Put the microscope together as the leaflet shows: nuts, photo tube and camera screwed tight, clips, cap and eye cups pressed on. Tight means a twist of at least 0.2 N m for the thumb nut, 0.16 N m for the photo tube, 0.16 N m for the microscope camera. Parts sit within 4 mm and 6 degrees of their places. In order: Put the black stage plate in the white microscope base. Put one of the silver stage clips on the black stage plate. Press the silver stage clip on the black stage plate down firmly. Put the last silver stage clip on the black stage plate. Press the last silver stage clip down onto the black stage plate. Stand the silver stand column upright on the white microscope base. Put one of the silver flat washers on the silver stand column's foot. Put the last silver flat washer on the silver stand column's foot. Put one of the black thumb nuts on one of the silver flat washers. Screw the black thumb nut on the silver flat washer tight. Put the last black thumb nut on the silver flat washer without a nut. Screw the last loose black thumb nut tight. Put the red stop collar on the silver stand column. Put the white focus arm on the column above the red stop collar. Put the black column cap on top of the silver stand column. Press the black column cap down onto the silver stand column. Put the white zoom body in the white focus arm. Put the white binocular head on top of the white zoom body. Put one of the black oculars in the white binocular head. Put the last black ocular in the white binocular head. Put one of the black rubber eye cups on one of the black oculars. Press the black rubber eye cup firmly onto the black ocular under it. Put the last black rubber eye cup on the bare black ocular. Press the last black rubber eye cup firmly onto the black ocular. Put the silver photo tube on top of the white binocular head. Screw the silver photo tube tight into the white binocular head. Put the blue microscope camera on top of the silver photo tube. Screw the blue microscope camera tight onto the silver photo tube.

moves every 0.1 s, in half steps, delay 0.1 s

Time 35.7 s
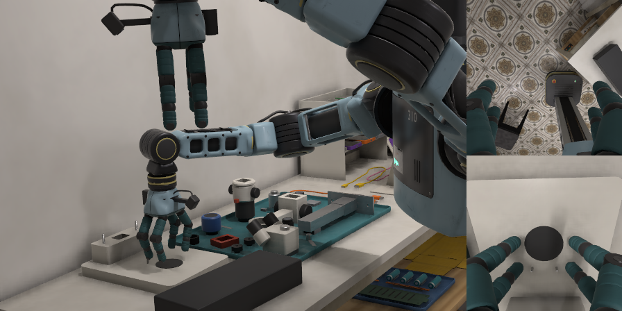C512 R460628631501600501442501419056t519465631i519537631m481535631r481465631e531576661 L483535487500600500490500600112t519566631i519434631m481434631r481566631e547515461

hold
hold
hold
R508490521t500512500i500488500m500488500r500512500
R516482549
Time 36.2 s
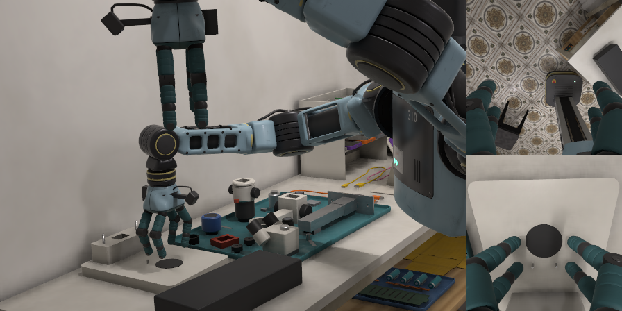C512 R460626631501600501442501419054t519465631i519535631m481535631r481465631e530576661 L483535487500600500490500600112t519566631i519434631m481434631r481566631e547515461

R524478585500502500500t500512500i500488500m500488500r500512500
R528478613500504500500t500503499i500495499m500495499r500505499
R534480634500506500500t500512496i500482494m500482494r500518494
R539484646500508500500t500503499i500495499m500496499r500504499
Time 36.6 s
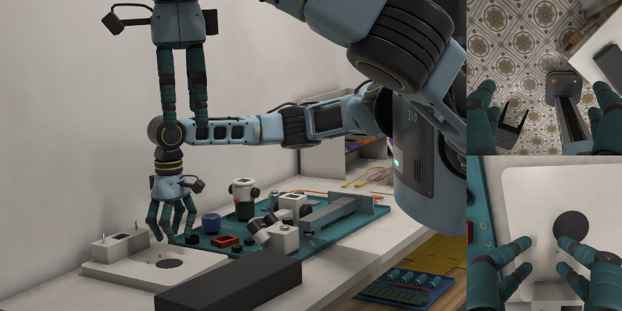C512 R464623645501600501441501419029t519478631i519523631m481523631r481477631e536573667 L484535487500600500490500600112t519566631i519434631m481434631r481566631e547515461

R539486652500510500500t500512496i500483494m500483494r500517494e554460545
R538486654500510500500t500498502i500504503m500504503r500496503e550462537
R538486654500510500500t500504500i500493499m500493499r500507499
R539488655500508500500t500494503i500508504m500508504r500492504
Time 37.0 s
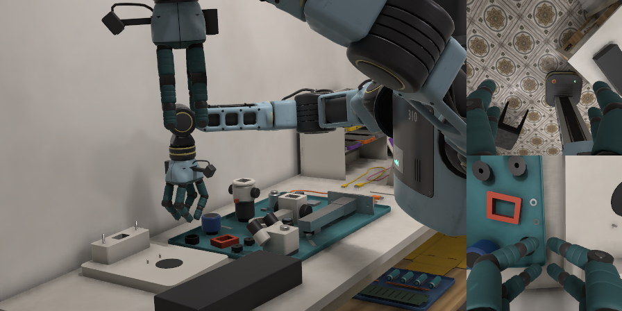C512 R470621670501600500437500423011t519485629i519512628m481512628r481488628e546567675 L484535487500600500490500600112t519566631i519434631m481434631r481566631e547515461

R539494655500508500500
R539502652500508500500
R538516641501508501500
R534532624
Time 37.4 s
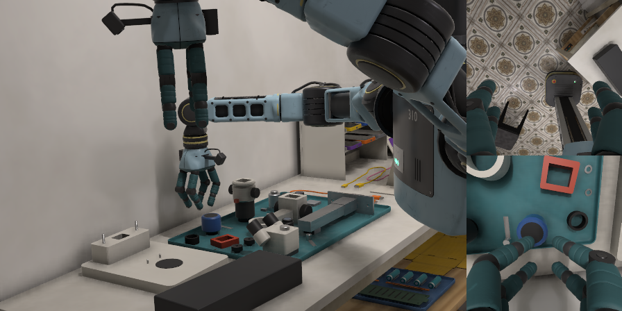C512 R476621696501600498433499426021t519481631i519518631m481518631r481482631e550564678 L484535487500600500490500600112t519566631i519434631m481434631r481566631e547515461

R527542590i500501500m500501500
R519546557
R512534526
hold
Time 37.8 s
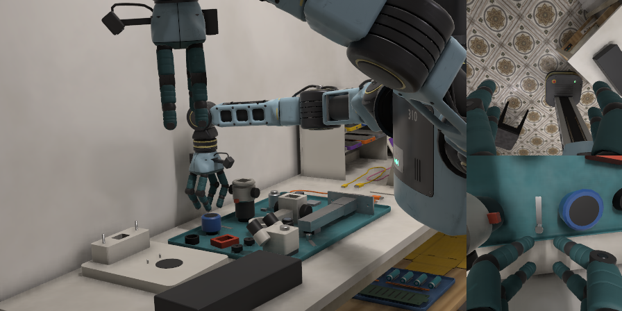C512 R480627711500600499432499427022t519481631i519519631m481519631r481481631e549565677 L483535487500600500490500600112t519566631i519434631m481434631r481566631e547515461

hold
hold
hold
R507518495
R511538494
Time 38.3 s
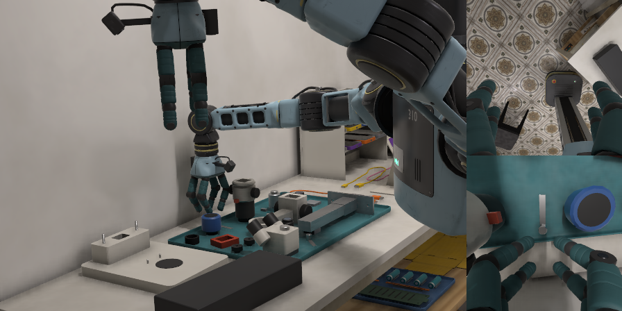C512 R480629712500600500432500427022t519481631i519519631m481519631r481481631e548566677 L483535487500600500490500600112t519566631i519434631m481434631r481566631e547515461

R512546495
R508540497
R506524500
hold
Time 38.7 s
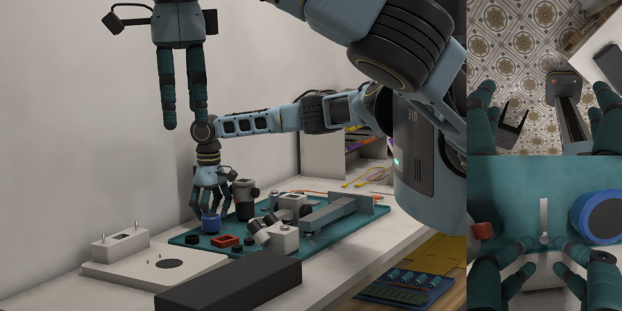C512 R482636712500600500432500427022t519481631i519519631m481519631r481481631e549568677 L483535487500600500490500600112t519566631i519434631m481434631r481566631e547515461

hold
hold
hold
R503496497501502499500
R501496496
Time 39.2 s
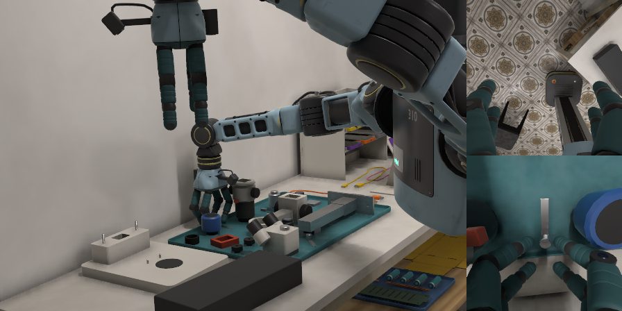C512 R482637712500600500432500427022t519481631i519519631m481519631r481481631e549569677 L483535487500600500490500600112t519566631i519434631m481434631r481566631e547515461

hold
hold
hold
Rt500505500i500495500m500495500r500505500
hold
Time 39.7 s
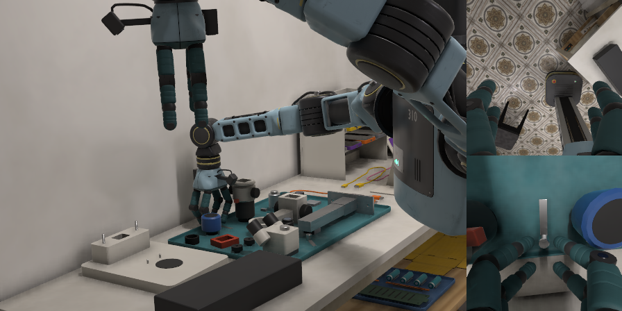C512 R482637712501600500431501427022t519481631i519519631m481519631r481481631e549569676 L483535487500600500490500600112t519566631i519434631m481434631r481566631e547515461

Rt500505500i500495500m500495500r500506500
Rt500503499i500495498m500495498r500505498
Rt500509496i500486494m500486494r500514494
Rt500503499i500496499m500496499r500504499
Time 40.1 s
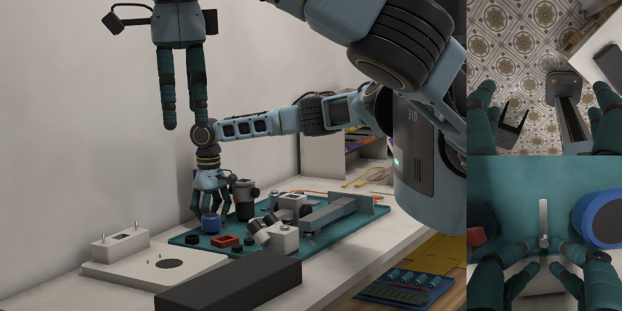C512 R482637712501600500431501427012t519486631i519514631m481514631r481487631e549569676 L483535487500600500490500600112t519566631i519434631m481434631r481566631e547515461

Rt500506498i500490497m500492497r500508497
Rt500511496i500483493m500489495r500511495
Rt500512495i500482491m500487493r500513493
Rt500511496i500484493m500490495r500511495
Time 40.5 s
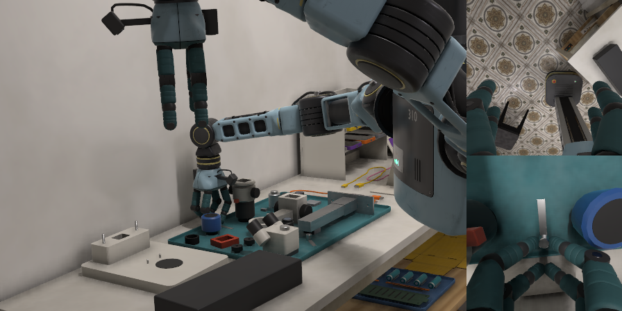C512 R482637712501600500431501427008t519488630i519512631m481506628r481494628e549569676 L483535487500600500490500600112t519566631i519434631m481434631r481566631e547515461

Rt500509497i500486494m500492497r500508497
Rt500508497i500487495m500493497r500507497
Rt500506498i500490496m500496499r500504498
Rt500504499i500493498m500499500r500501500
